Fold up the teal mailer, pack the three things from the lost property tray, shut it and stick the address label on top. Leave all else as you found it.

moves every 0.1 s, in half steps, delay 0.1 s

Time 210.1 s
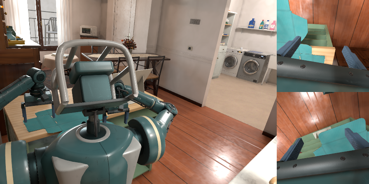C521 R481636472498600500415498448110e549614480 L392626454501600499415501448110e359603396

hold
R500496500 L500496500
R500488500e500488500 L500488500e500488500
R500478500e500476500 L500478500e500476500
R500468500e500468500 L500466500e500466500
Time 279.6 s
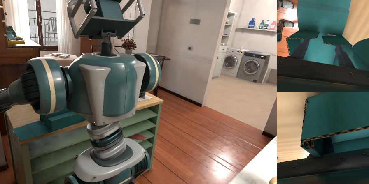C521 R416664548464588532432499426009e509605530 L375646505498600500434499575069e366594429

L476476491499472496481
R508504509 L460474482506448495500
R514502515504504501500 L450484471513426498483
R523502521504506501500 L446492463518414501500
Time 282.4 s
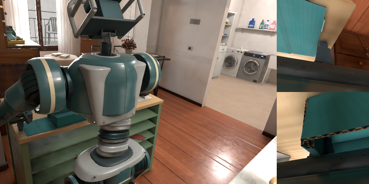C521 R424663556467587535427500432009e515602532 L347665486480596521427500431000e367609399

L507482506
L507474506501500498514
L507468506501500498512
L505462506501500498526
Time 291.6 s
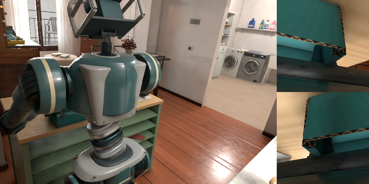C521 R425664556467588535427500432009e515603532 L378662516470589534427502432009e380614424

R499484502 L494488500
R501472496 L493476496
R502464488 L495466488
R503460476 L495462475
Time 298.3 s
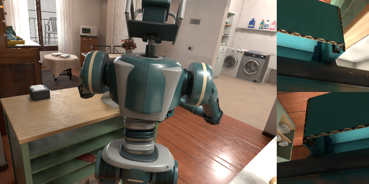C521 R560646531531587539423500564009e610613481 L514646572531589534424502565009e435605508

B518481505
B520479505
B521476506
B523474507
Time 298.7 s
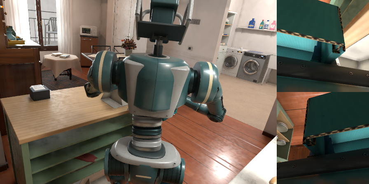C521 R568646538531587539422500563009e618613489 L521646579531589535423502563009e442605514

B525472507
B527471507
B529469508
B530467509
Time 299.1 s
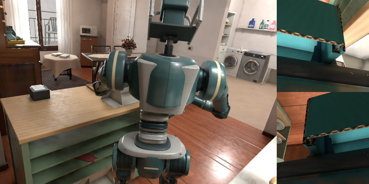C521 R578646549530587540421500561009e629613500 L530646589530589535421502562009e453605522

B532466509
B533465509
B534463509
B534462510
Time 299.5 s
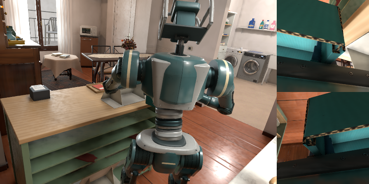C521 R590646564529587540419500559009e642613516 L541646602529589536420502560009e466604533

B536461510
B537461510
L497500503500496500500 B537460510
B537459510
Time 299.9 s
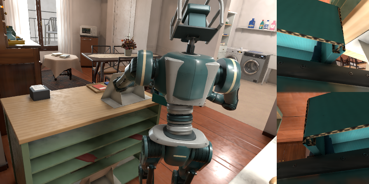C521 R604646580528587541418500557009e657613533 L554646617528589537418502557009e480604545

B538458511
B538458511
B538459511
B538459510
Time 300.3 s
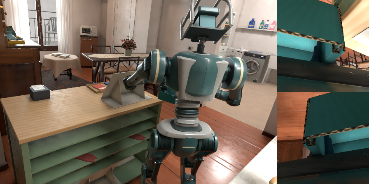C521 R618646597526587542416500554009e672613552 L567646633527589538416502555009e495604559

B538459510
B538459510
L498500501 B537460511
B536461511
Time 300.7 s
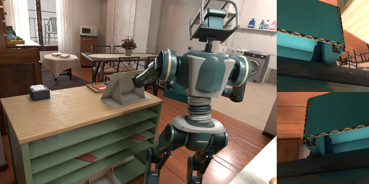C521 R631646615525587543414500551009e687613572 L579646649526589538415502552009e509604573

B535462510
B535462509
B534463509
B533465509
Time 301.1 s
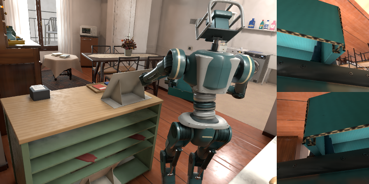C521 R643646632524587543413500549009e700613591 L590646664525589539413502550009e522604587

B531467509
B529468508
B528469508
B527471507
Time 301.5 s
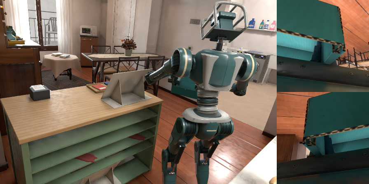C521 R652646647523587544412500547009e711613608 L598646678524589540412502547009e533604599

B525473507
R500500500 B523475506
B521477506
B519479506
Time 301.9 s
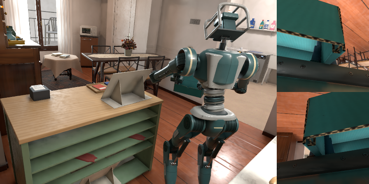C521 R660646660522587544411500545009e719613622 L605646689523589540411502546009e542604610

B516482505
B514484504
B513486503
B511488503
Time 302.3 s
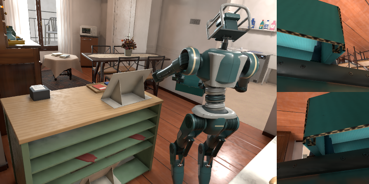C521 R665646668521587545410500544009e725613631 L610646697522589541410502544009e548605616

B508491502
B506494502
B504496501
hold
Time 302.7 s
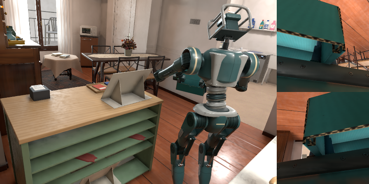C521 R667646672521587545410500543009e728613636 L612646700522589541410502544009e551605620

hold
hold
hold
hold
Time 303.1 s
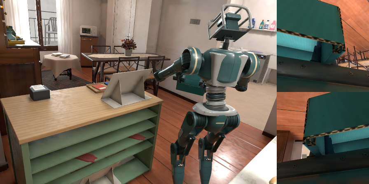C521 R667646672521587545410500543009e728613637 L612646701522589541410502544009e552605621

R500500500500500500500 L500500500500500500500
B502498501
B505494503
B509490505
B512486507
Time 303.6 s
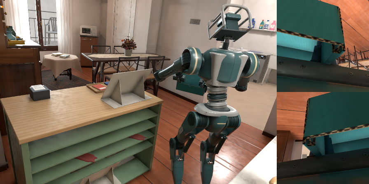C521 R667646673521587545410500543009e729613638 L612646701522589541410502544009e552604621

B516483508
B519480510
B522476511
B525473513
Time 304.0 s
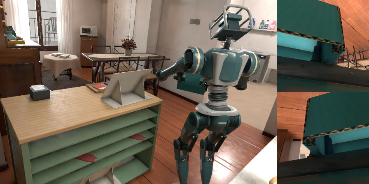C521 R671646681520587546409499541009e733613647 L615646708521589541409502542009e556605626

B528470515
B530468516
B532466517
B533464518
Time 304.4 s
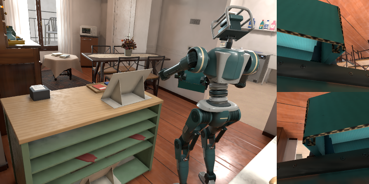C521 R676646695518587546407499537009e739613664 L619646720519589542407502538009e564605636

B535463519
B536462519
B537461519
B537460519
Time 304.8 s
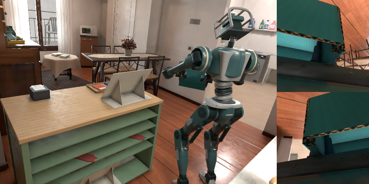C521 R681646714515587547405499532009e746613686 L623646735517589543406502533009e573605649

B537461519
B536461519
B536462519
B535463519
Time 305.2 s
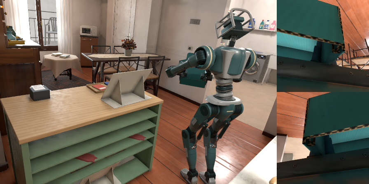C521 R686646734513587548404499526009e753613710 L627646752515589544404502527009e581605663

B533465518
B531466517
B529468515
B527471514
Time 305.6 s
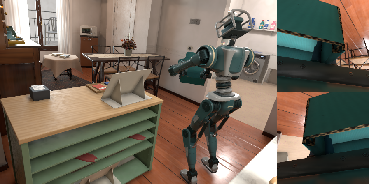C521 R690646753510587548402499521009e757613732 L629646768512589545403502522009e589605676

B524474513
B521477512
B518480510
B515484508
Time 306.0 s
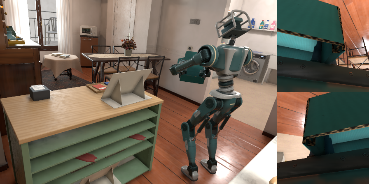C521 R692646767508587549402499518009e760613749 L631646779511589545402502519009e594604686

B512488506
B508491504
B504495502
B503498501
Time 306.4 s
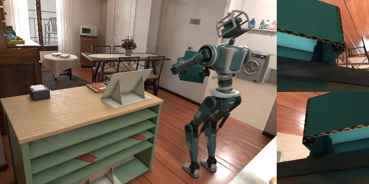C521 R692646774507587549401499516009e761613757 L631646785510589545401502517009e596604691

B505500502
L500500500500498500500 B511500505
B518499508
B526499511
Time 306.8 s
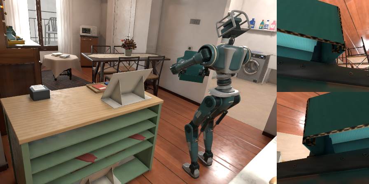C521 R691646775507587549401499515009e760613760 L630645787509589545401502516009e595605693

B532498513
B537498516
L499500502 B543498518
B548499520
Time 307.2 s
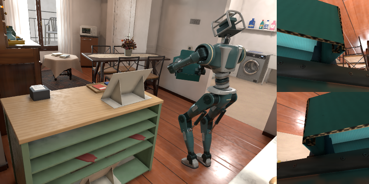C521 R682646787505587549401499511009e751613773 L620646795508589546401502512009e589605700

B553498522
B558498525
B562498527
B566498528
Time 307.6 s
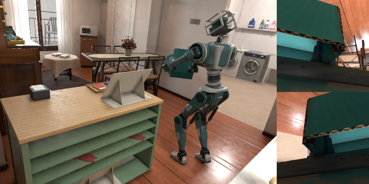C521 R665646805502587550400499505009e735613796 L603645810505589546400502506009e578604712

B568498529
B571498530
B573498531
B575498532
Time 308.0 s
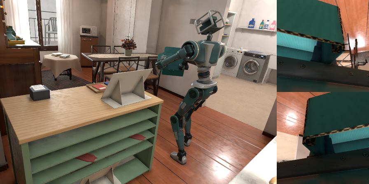C521 R640646827498587549400499496009e711613824 L578645826501589546400502497009e562604727

B576499532
B576499532
B576498532
L500500500 B575498532
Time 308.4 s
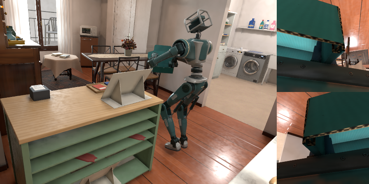C521 R611646849493587549401499487009e682613852 L550646843496589546401502488009e542604742

B573498532
B571498531
B569498530
B566498528
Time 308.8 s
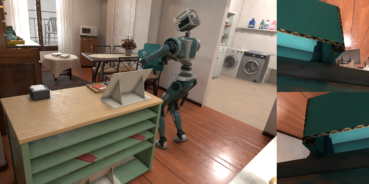C521 R581646867489587548402499478009e651613878 L520646856492589546402502479009e522604755

B562498526
B558498524
B554498523
B549498521
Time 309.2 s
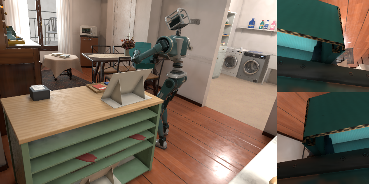C521 R554647881485587547404499470009e623613897 L494646865489589545404502471009e504604765

B543499518
B537499516
B531499514
B525498511
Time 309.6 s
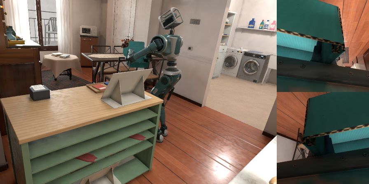C521 R534647890482587546406499465009e602613909 L476646870486589544406502466009e491604771

B519499508
B513499505
hold
hold
